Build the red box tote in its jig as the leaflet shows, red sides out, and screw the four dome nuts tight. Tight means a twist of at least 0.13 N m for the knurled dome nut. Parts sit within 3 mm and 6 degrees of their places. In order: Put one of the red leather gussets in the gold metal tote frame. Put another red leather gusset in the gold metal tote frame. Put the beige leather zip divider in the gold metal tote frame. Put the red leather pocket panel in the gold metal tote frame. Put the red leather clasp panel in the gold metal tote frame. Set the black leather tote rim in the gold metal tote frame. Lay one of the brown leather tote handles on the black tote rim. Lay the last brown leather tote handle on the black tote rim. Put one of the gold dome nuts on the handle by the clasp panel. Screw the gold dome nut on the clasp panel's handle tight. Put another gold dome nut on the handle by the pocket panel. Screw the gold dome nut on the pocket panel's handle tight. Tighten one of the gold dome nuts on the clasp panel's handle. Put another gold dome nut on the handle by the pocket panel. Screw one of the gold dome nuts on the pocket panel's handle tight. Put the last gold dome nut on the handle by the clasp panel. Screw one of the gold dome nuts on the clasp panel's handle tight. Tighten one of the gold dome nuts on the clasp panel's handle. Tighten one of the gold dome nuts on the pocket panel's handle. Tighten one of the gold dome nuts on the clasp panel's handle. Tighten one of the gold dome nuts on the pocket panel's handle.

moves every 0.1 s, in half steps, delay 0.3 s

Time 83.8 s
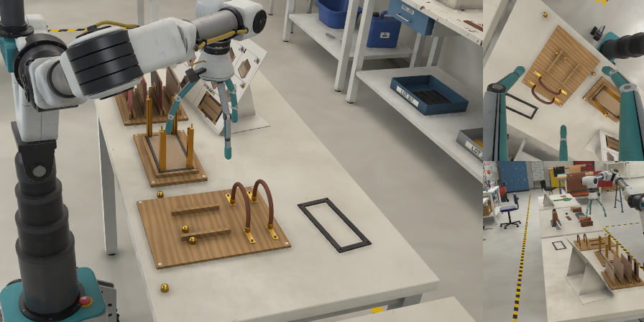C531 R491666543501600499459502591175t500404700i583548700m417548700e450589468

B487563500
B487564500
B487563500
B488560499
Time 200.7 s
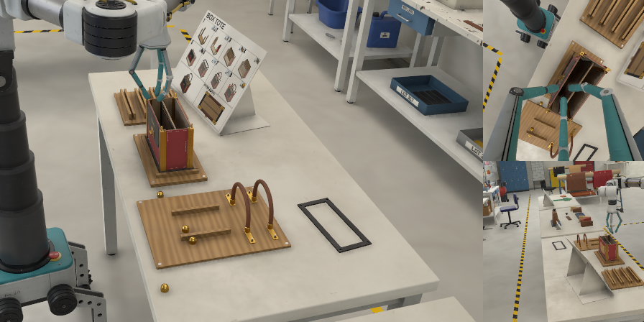C531 R450678617497600498595503530024t500481699i516509699m484509699e441599527

Rt500443504i553530504m447531504
Rt500442498i555532497m445532497
Rt500458494i537521494m463522494
Ri517510495
Rm495503498
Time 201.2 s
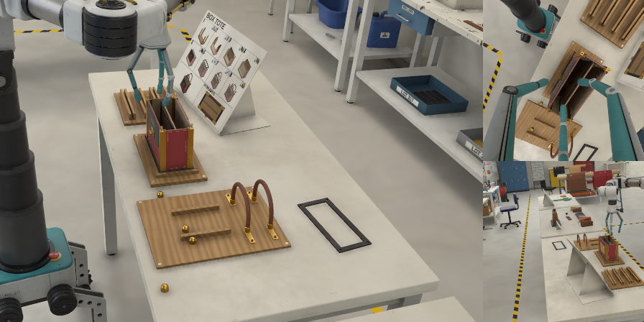C531 R450678617497600498595503530095t500446705i546527706m454527706e441599527

hold
hold
B501495500
B502488500
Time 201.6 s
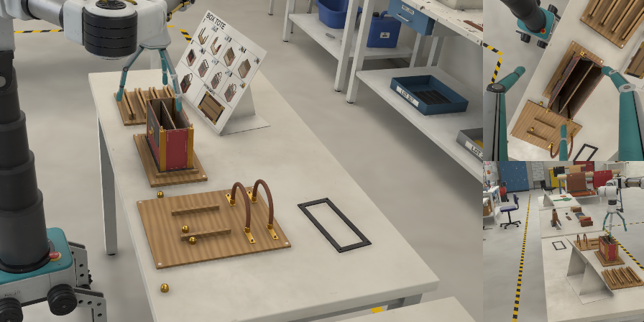C531 R450678617497600498595503530175t500404699i583548700m417548700e441599527

B503478500
B503470500
B504461500
R502498494502500500500 B506454500
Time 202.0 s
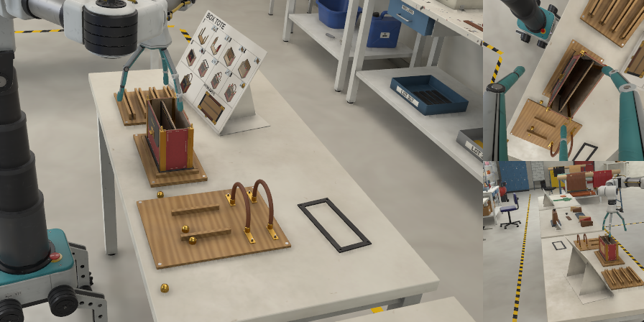C531 R451677615498600498595503530175t500404699i583548700m417548700e442599525

R500498496 B507448500
B507444500
B507440500
B508437500
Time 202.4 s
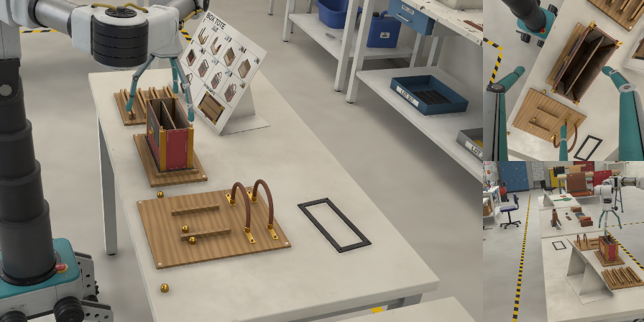C531 R461677600498600498595503530175t500404699i583548700m417548700e450599511

B509435500
B509434500
B508434500
B508437500
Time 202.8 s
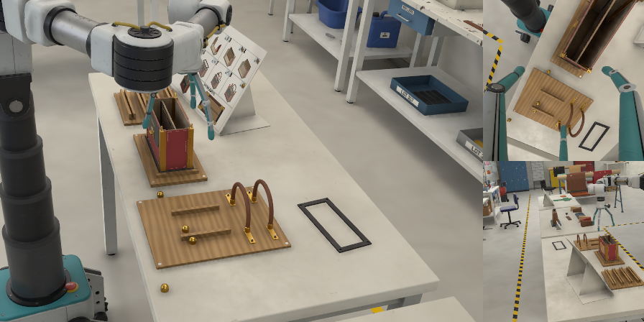C531 R475678578498600499595503530175t500404699i583548700m417548700e463599491

B508441500
B507445500
B506451500
B505458500
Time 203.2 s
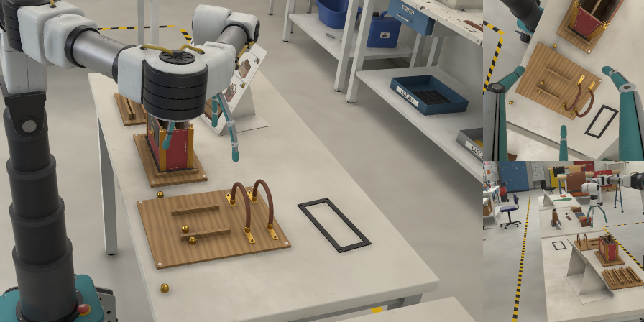C531 R490678556498600499595503530175t500404699i583548700m417548700e479599468

B504465500
B503473500
B503482500
B501491500
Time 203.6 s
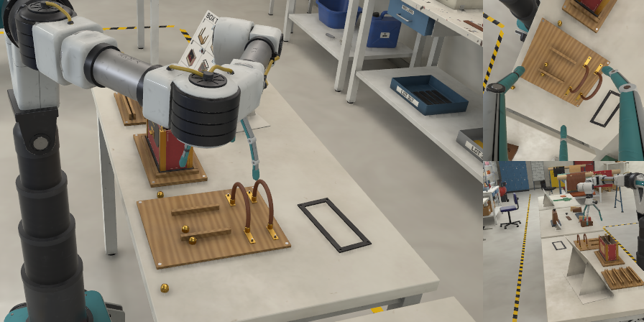C531 R501678539498600499595503530175t500404699i583548700m417548700e491599452

hold
hold
hold
hold
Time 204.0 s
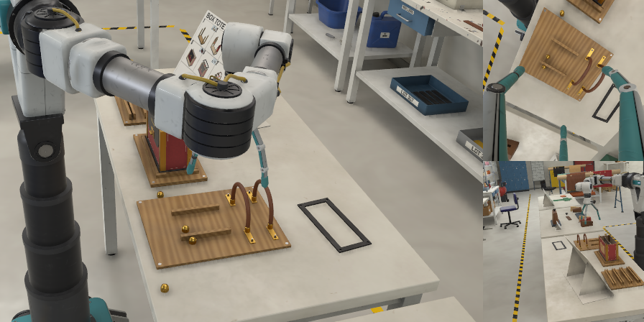C531 R505678534497600499595503530175t500404699i583548700m417548700e496599445

hold
hold
hold
hold
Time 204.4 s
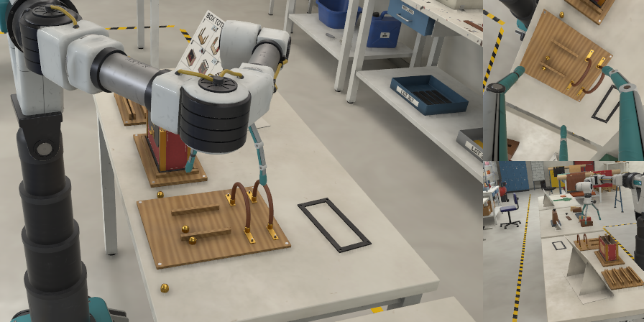C531 R504677535498600499595503530175t500404699i583548700m417548700e496599445

hold
R502498502t500501500i499500500m501499500
R506498504500498500500t500507500i495497500m506496500
R517500507t500512500i490494500m510494500
R525502508t500512500i491494500m510494500
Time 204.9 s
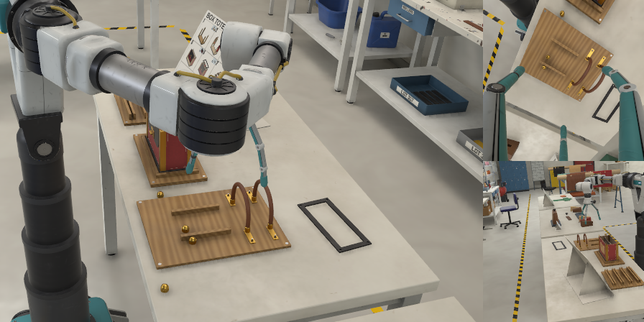C531 R504678534498600499595503530175t500404699i583548700m417548700e495599444

R537504512500498500500t500512500i491495500m509495500
R547504513t500512500i491495500m510495500
R555506514500498498500t500512500i491495500m509495500
R563508518500498498500t500512500i491495500m509494500
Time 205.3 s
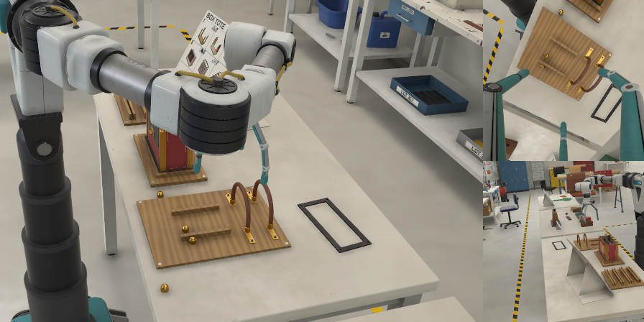C531 R507678535497600499595503531157t500416700i574542700m427542700e496599445

R567508517500496498500t500512500i491495500m509494500
R569508517t500512500i491495500m509494500
R571508517t500512500i491495500m510495500
R571508517t500512500i491495500m510495500
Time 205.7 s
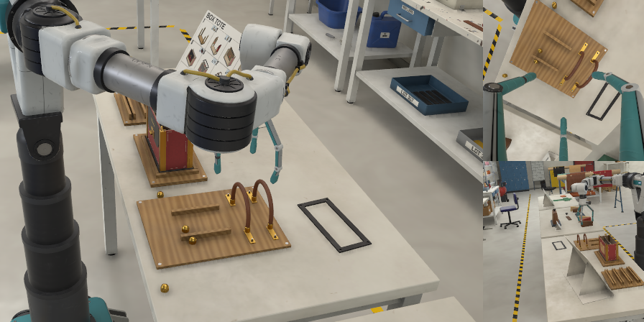C531 R515679537497600499595503531130t500431700i563536700m438536700e498600448

R571508517500498498500t500512500i491494500m510495500
R571508517t500512498i491494500m510494500e518498529
R569508517t500512487i490494500m510494500
R569506517500498498500t500512477i490495497m510494491
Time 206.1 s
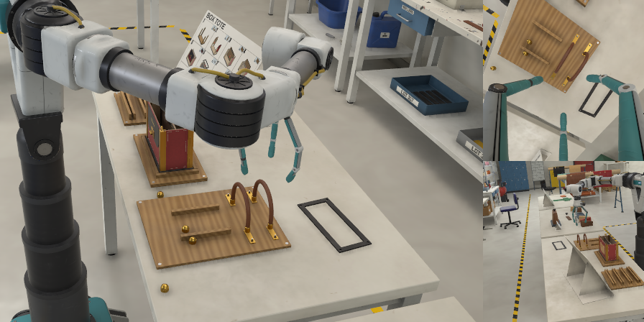C531 R527681539497600499594503533101t500447700i552530700m450529700e502601453

R569506517t500512472i489494487m510494480
R569508517500496498500t500511481i490494476m510494470
R569512517t500510491i490494472m509495477
R569516517t500509498i492495481m509495488
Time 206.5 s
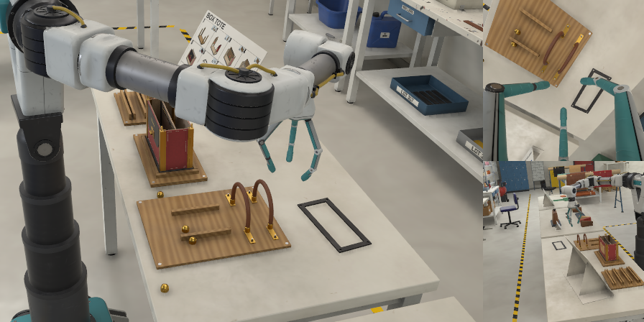C531 R539683542497600499594503534070t500464687i539523699m463521698e505600459

R565524518500498498500i491495491m509495497
R559532514t500504500i492496498m505497499
R549544515500498498500i495497499m505497499
R541554511500498498500i499500499m501499499
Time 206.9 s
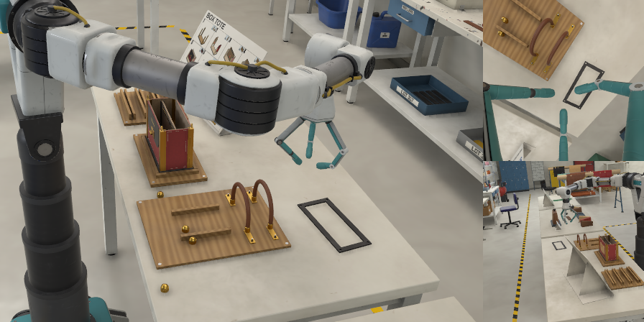C531 R551685545497600498594503535039t500477668i525514670m477514668e508602466

R529564510t500504498i497498498m505497498
R519568507500496498500t500501500i498499500m501500500
R510572505t500502499i497498499m502499499
R504572504t500498501i500500501m499501501
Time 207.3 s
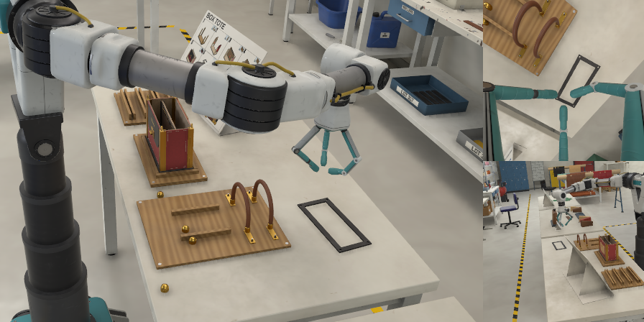C531 R560691547498600498593503536026t500481668i518510667m483510667e511605473

R502574504500498500500
R500572504
R500568504500498500500
R500560504
